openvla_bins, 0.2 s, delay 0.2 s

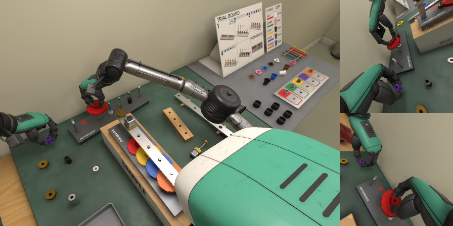R -267 -34 683, -8 66 75, -93 -32 18, 16, tips 15 30 125, 24 62 126, 7 61 125, -10 43 56, -22 42 50. L -401 86 625, -8 66 75, -43 66 -62, 11, tips 15 -33 125, 24 -58 126, 6 -59 126, -10 -41 59, -21 -40 53. Base. Camera 621, 8 -66 -75

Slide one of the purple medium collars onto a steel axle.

128 128 128 128 128 128 2 128 128 128 128 128 128 128 128 128 128 128 128 128 128 128 129 128 128 128 130 130 0 128 128 128 128 128 128 128 128 128 128 128 128 128 128 128 128 128 128
